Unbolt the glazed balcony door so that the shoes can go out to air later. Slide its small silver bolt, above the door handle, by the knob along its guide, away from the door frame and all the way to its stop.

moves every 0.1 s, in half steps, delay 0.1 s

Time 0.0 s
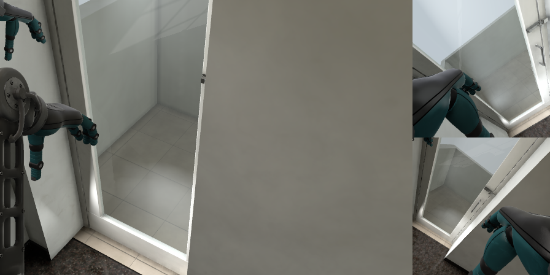C541 R444635389500600500547500588096t515488623i521606624m504606625r487607622e438650304 L390647504500600500453500412096t515512623i521394624m504394625r487393622e313657460

hold
B505500500
B517500500
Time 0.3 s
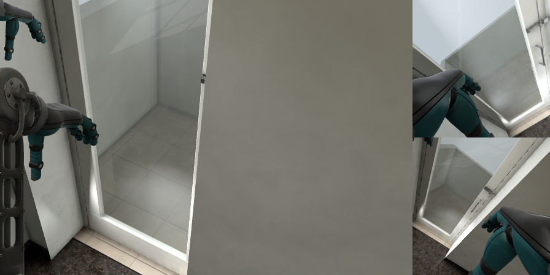C541 R444635389500600500547500588096t515488623i521606624m504606625r487607622e438650304 L390647504500600500453500412096t515512623i521394624m504394625r487393622e313657461

B533500500
B546500500
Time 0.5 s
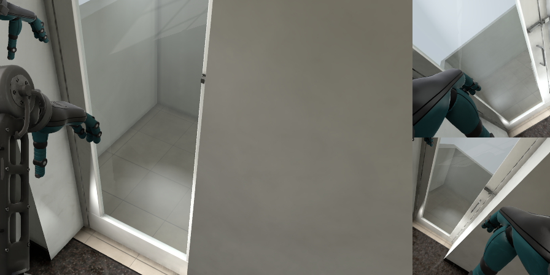C541 R448635397500600500547500588096t515488623i521606624m504606625r487607622e441650310 L395647512500600500453500412096t515512623i521394624m504394625r487393622e316657466

B554500500
B554500500
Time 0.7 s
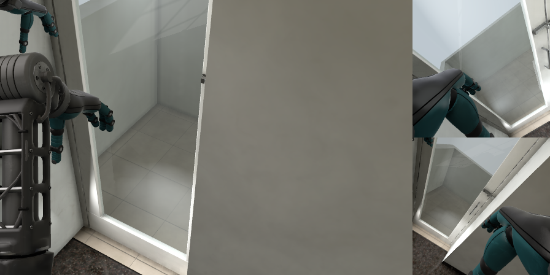C541 R454635408500600500547500588096t515488623i521606624m504606625r487607622e446650320 L400647523500600500453500412096t515512623i521394624m504394625r487393622e321657477

B549500500
B538500500
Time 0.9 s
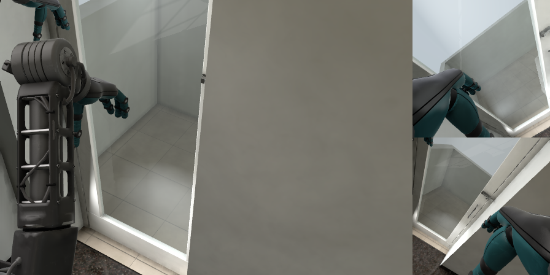C541 R458634415500600500547500588096t515488623i521606624m504606625r487607622e452650330 L404647530500600500453500412096t515512623i521394624m504394625r487393622e327657486

B522500500
hold
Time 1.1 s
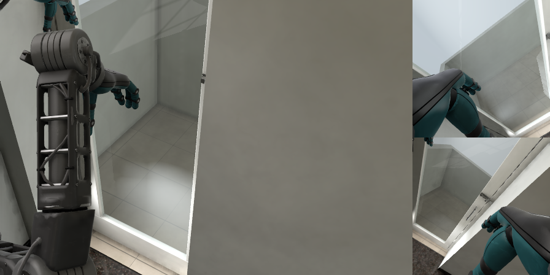C541 R461634421500600500547500588096t515488623i521606624m504606625r487607622e454650335 L407647536500600500453500412096t515512623i521394624m504394625r487393622e329657492

hold
hold
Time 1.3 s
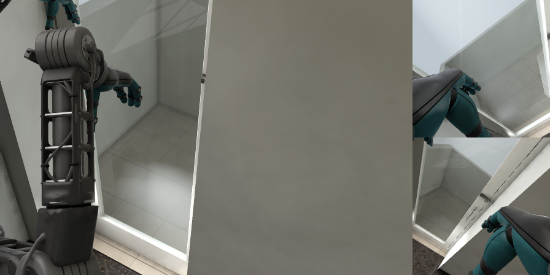C541 R461635420500600500547500588096t515488623i521606624m504606625r487607622e454650335 L407647535500600500453500412096t515512623i521394624m504394625r487393622e329657491

hold
hold
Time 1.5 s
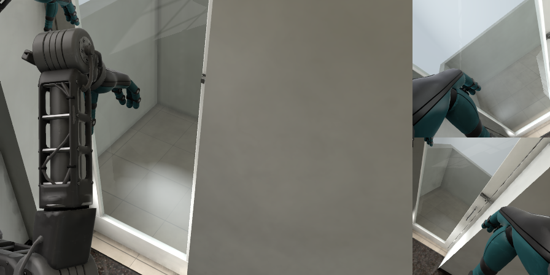C541 R461634420500600500547500588096t515488623i521606624m504606625r487607622e454650335 L407647535500600500453500412096t515512623i521394624m504394625r487393622e329657491

hold
R500528500509508502500t500503501i500497501m500496500r500497500
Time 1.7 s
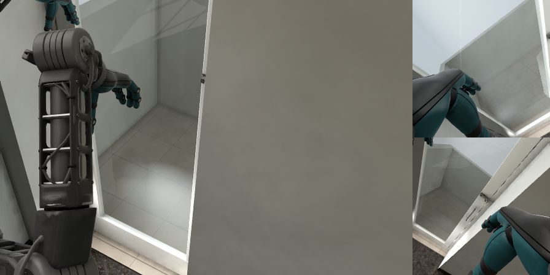C541 R461635420500600501547499588096t515488623i521606624m504606625r487607622e454650335 L407647535500600500453500412096t515512623i521394624m504394625r487393622e329657491

R502560501519518503500t500505502m500498500r500494500
R504584509528526505500t500519504i500490503m500494501r500494500
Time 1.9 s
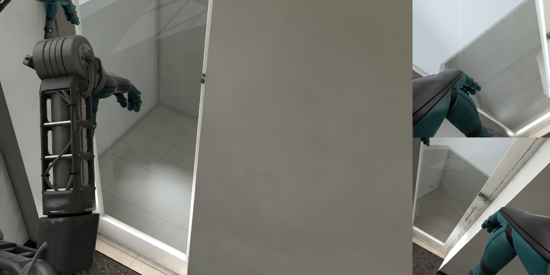C541 R461641420499600507552495585096t515490624i521603625m504604625r488603622e458659333 L407647535500600500453500412096t515512623i521394624m504394625r487393622e329657491

R507596521532532506500t500506500i500489500m500490500r500492500
R510598533535532508500t500502500m500490500r500495500
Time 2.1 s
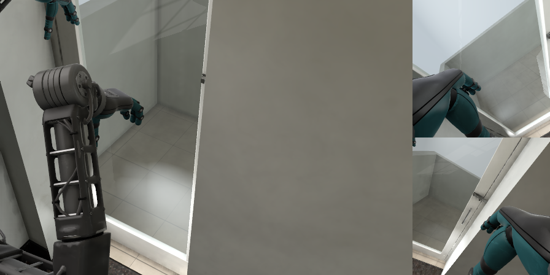C541 R462654424498597523565484574080t515500626i521593627m504597626r488598622e464675336 L407647535500600500453500412096t515512623i521394624m504394625r487393622e329657491

R512592540537532507500t500502498i500494498m500489499r500490500
R516584550537532507500t500505500i500501500m500498500r500494500e517644562
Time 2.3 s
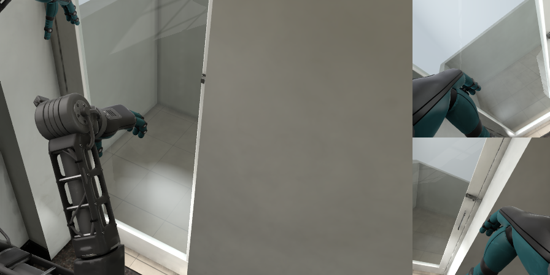C541 R463661428499594534571477566078t515499625i521591625m504592625r488595622e469693344 L407647535500600500453500412096t515512623i521394624m504394625r487393622e329657491

R523574558535534508500t501519500i500493501m500495500r500494500e498614542
R529562565532534506500t500503500i500495500m500495500r500495500e490582527
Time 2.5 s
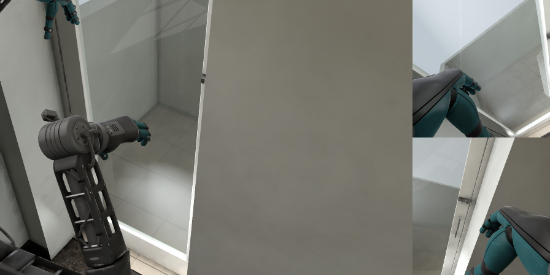C541 R465669434501589546580472553070t515506625i521591626m504591625r488590622e469706349 L407647535500600500453500412096t515512623i521394624m504394625r487393622e329657491

R533552574534532506500t500506499i500491499m500489500r500490500e487558516
R533544584534532506500t499500499i500497499m500495500r500495500
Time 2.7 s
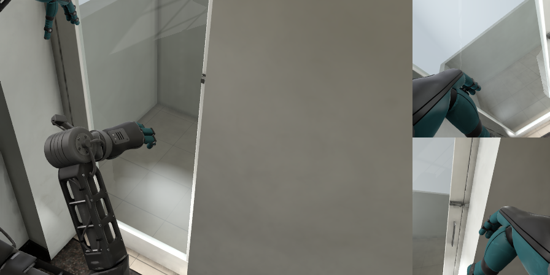C541 R469674443505582557586468539061t515509625i521585625m504585625r488586622e468712351 L407647535500600500453500412096t515512623i521394624m504394625r487393622e329657491

R531536591534532506500t500507500i500495500m500491500r500491500
R529524585530528505500t500503500i500494500m500495500r500495500e512456499
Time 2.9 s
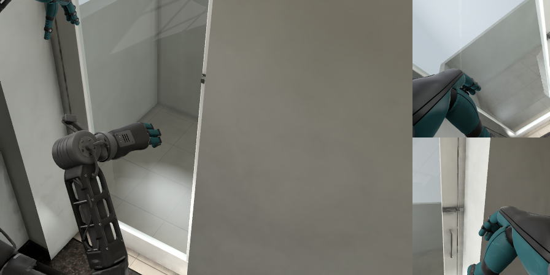C541 R472678453510575566591466524055t515512624i521583625m504581625r488582622e468712351 L407647535500600500453500412096t515512623i521394624m504394625r487393622e329657491

R533516574528524505500t500504500m500495500r500495500e514456507
R538514569526524504500t500503500i500495500m500496500r500496500e512502549
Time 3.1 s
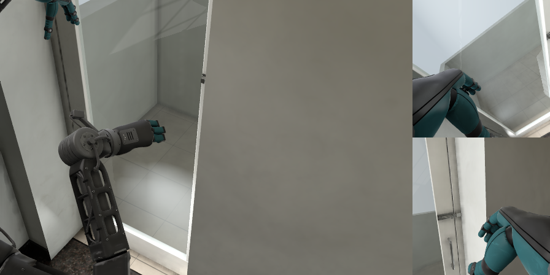C541 R477680463517566573594466509047t515515624i521578625m504577625r488578622e470707351 L407647535500600500453500412096t515512623i521394624m504394625r487393622e329657491

R539512581528526505500t500504500i500496500e507548595
R540510593532530506500t500502500i500499500m500499500e498562618
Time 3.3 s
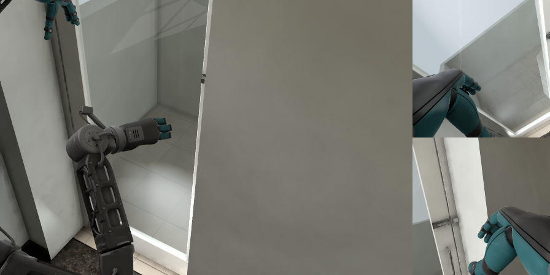C541 R481681473522558578595468497043t515517625i521575625m504575625r488575622e471712361 L407647535500600500453500412096t515512623i521394624m504394625r487393622e329657491

R542510595534532506500t501510498i500495499m500497499e488556618
R545510592534532504500t500501500i500499500m500499500e480548610
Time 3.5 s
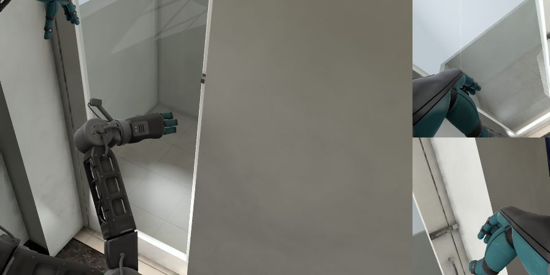C541 R485682481529551581595471485040t515519624i521574625m504574625r488575622e470718374 L407647535500600500453500412096t515512623i521394624m504394625r487393622e329657491

R551512590532530504500t500507499i500496500m500498500e473538606
R553512590532530506500t499497501i500502501m500501501e469528600
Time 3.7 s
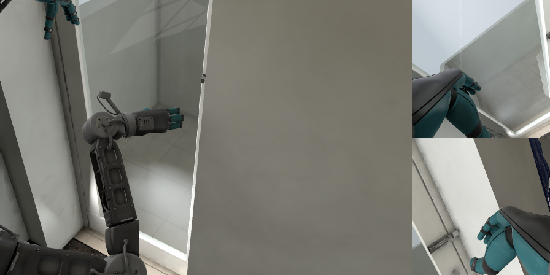C541 R492683493539540583592477468035t515523624i521572625m504573625r488575622e467722386 L407647535500600500453500412096t515512623i521394624m504394625r487393622e329657491

R557512587532530506500m500501500e466518597
R558514584532530504500e463508594
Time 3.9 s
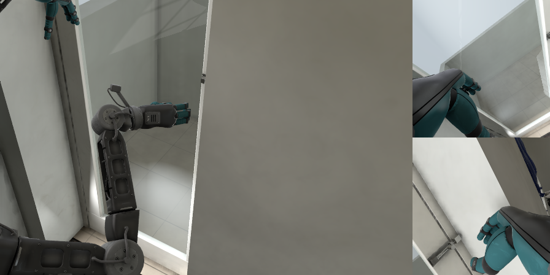C541 R497683500545533583589482459038t515521624i521574625m504574626r488575622e463724397 L407647535500600500453500412096t515512623i521394624m504394625r487393622e329657491

R559516580528528505500e462498588
R555516573526524504500e464490581
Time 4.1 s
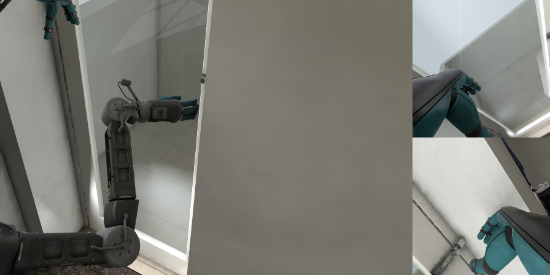C541 R503685509553525581585489448040t515520625i521574626m504574625r488575622e459724407 L407647535500600500453500412096t515512623i521394624m504394625r487393622e329657491

R549512556519518503500
R540510537513512503500
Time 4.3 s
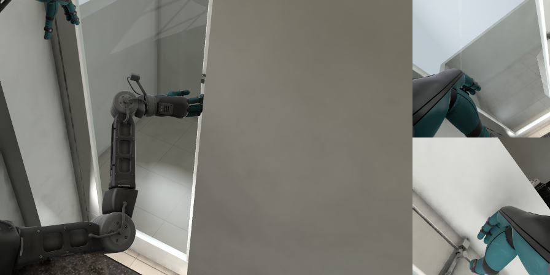C541 R508686516558519579581494442040t515520625i521574626m504574625r488575622e456722414 L407647535500600500453500412096t515512623i521394624m504394625r487393622e329657491

R525506517507508502500
hold
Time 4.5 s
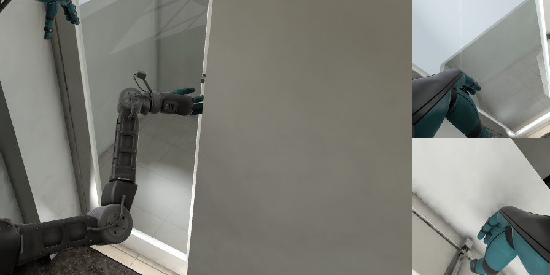C541 R511686519561517578579496439040t515520625i521574626m504574625r488575622e454721417 L407647535500600500453500412096t515512623i521394624m504394625r487393622e329657491

R503502497500500500500
hold
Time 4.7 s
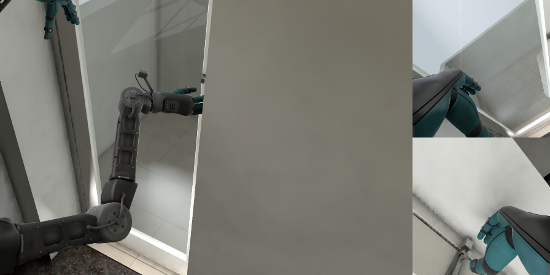C541 R511686518560517578579496439040t515520625i521574626m504574625r488575622e454721417 L407647535500600500453500412096t515512623i521394624m504394625r487393622e329657491

hold
R500500500
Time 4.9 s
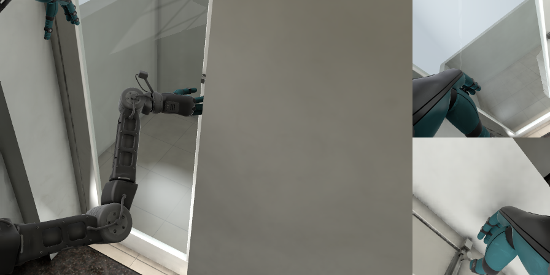C541 R511686518560517578579496439040t515520625i521574626m504574625r488575622e454721417 L407647535500600500453500412096t515512623i521394624m504394625r487393622e329657491

hold
R509502510
R521506526
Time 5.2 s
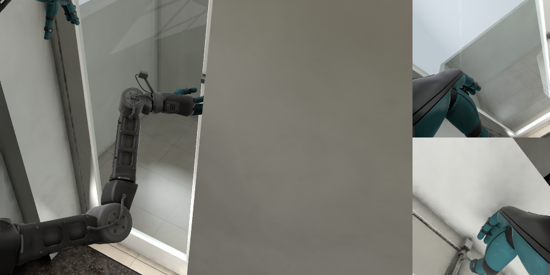C541 R512686519560518578579496439040t515520625i521574626m504574625r488575622e454721417 L407647535500600500453500412096t515512623i521394624m504394625r487393622e329657491

R530508536
R532508539t500502500i500498500m500499500r500499500
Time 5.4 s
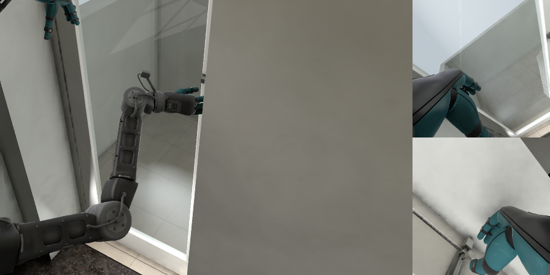C541 R514687522560518578579496439040t515520625i521574626m504574625r488575622e453719421 L407647535500600500453500412096t515512623i521394624m504394625r487393622e329657491

R531508535t501504500r500497500
R529506526t501511498i500494499m500497499r500494500
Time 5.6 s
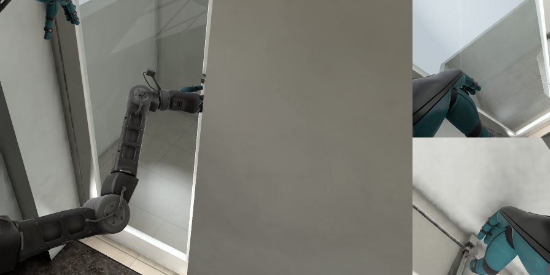C541 R518688526560518578579496439038t515520625i521574626m504574625r488574622e451716424 L407647535500600500453500412096t515512623i521394624m504394625r487393622e329657491

R521506517t500505500i500494500m500495500
R513504509t500503500i500495500r500495500
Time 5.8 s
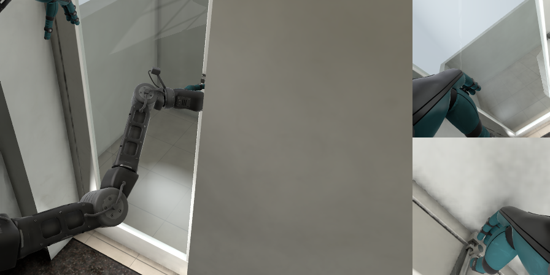C541 R521689529561518578579496439030t516526624i521570625m504572625r488571622e450714426 L407647535500600500453500412096t515512623i521394624m504394625r487393622e329657491

R505502505m500496501
Rt500502500i500498500m500499500
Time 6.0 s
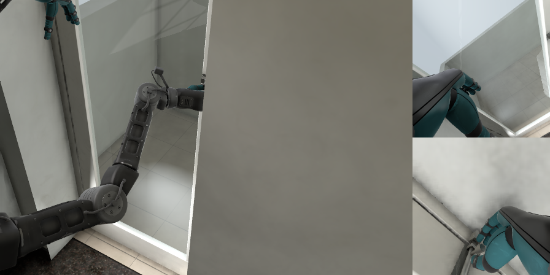C541 R522689530560517578579496439026t515527624i521567625m504569625r488568622e450713426 L407647535500600500453500412096t515512623i521394624m504394625r487393622e329657491

Rt501510498i500494499m500498499
Rt500503499i500497499m500498499r500497500
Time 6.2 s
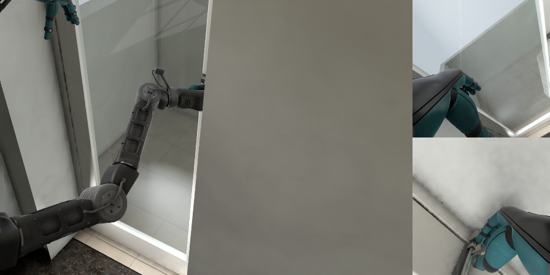C541 R522689530560518578579496439024t515528624i521566625m504568625r488567622e450713426 L407647535500600500453500412096t515512623i521394624m504394625r487393622e329657491

Rt500507498i500495499m500496499r500494500
Rt499496501i500497501m500496501
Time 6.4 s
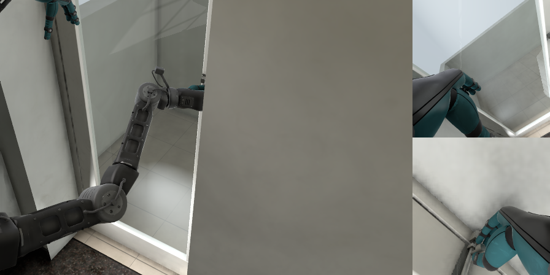C541 R522689530560518578579496439017t516532623i521562624m504566624r488564622e450713426 L407647535500600500453500412096t515512623i521394624m504394625r487393622e329657491

Rt499495501i500498501r500495500
Ri500497501m500497501r500495500
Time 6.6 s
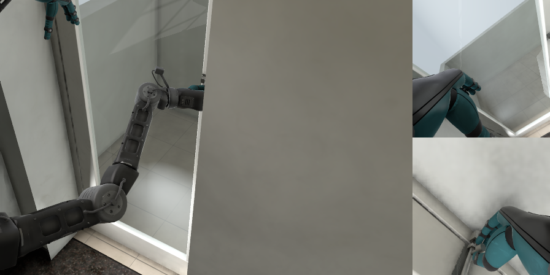C541 R522689530560518578579496439017t515530624i521561625m504564625r488561622e450714426 L407647535500600500453500412096t515512623i521394624m504394625r487393622e329657491

Ri500495500m500495500r500495500
Ri500494500m500494500r500494500
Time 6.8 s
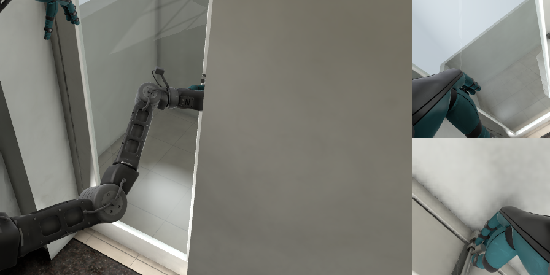C541 R522689530560518578579496439018t515528624i521559626m504562626r488558622e450714426 L407647535500600500453500412096t515512623i521394624m504394625r487393622e329657491

Rm500494500r500494500
Ri500499499m500495500r500495500
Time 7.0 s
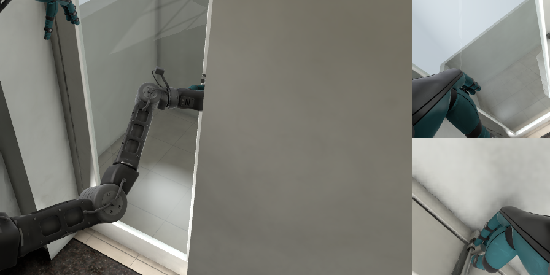C541 R522689529561518578579496439016t515527624i521557626m504558626r488555622e450714426 L407647535500600500453500412096t515512623i521394624m504394625r487393622e329657491

Ri500500499m500494500
Rt500502500i500496499m500499500r500497500
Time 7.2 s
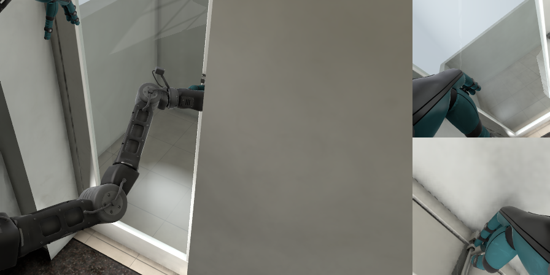C541 R522689529560518578579496439014t515527624i521557626m504555626r488552622e450714426 L407647535500600500453500412096t515512623i521394624m504394625r487393622e329657491

Rt501510498i500491498m500498498
Rt502518495i499487496m500497497
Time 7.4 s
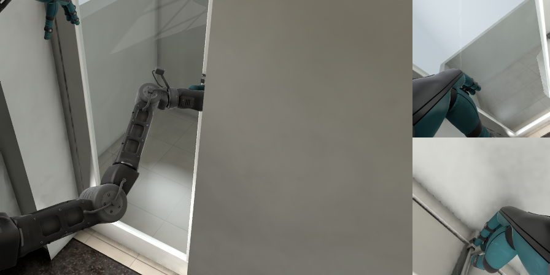C541 R522689530560518578579496439010t515530624i521556626m504554625r488550622e450714426 L407647535500600500453500412096t515512623i521394624m504394625r487393622e329657491

Rt502520493i499486494m500495497
Rt502518494
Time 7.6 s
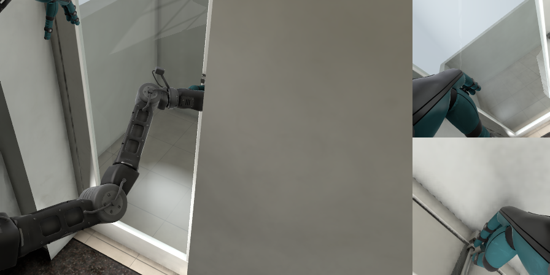C541 R522689530560517578579496439007t515533623i522555626m504553624r488549622e450713426 L407647535500600500453500412096t515512623i521394624m504394625r487393622e329657491

R495500503t502518494i498485494m501494498r500498500
R485500508
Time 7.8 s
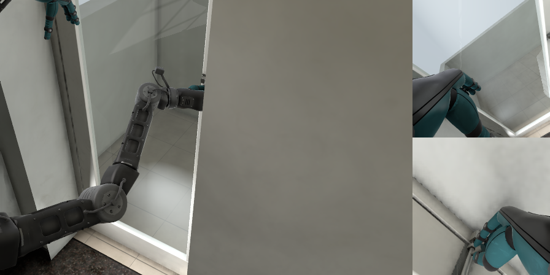C541 R522689530561518578579496439006t515533623i521556626m504553625r488548622e450713427 L407647535500600500453500412096t515512623i521394624m504394625r487393622e329657491

R477500514i498484494
R473502515m500494497
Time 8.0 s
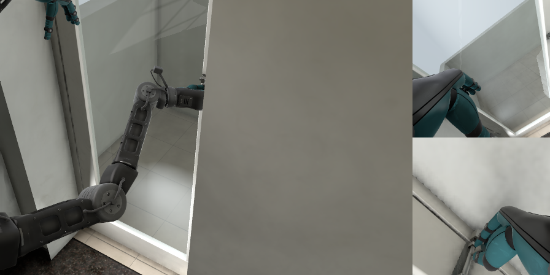C541 R520689531560517578579496439006t515533623i520556626m504553625r488548622e449714428 L407647535500600500453500412096t515512623i521394624m504394625r487393622e329657491

R475502515e494496508
R475500516
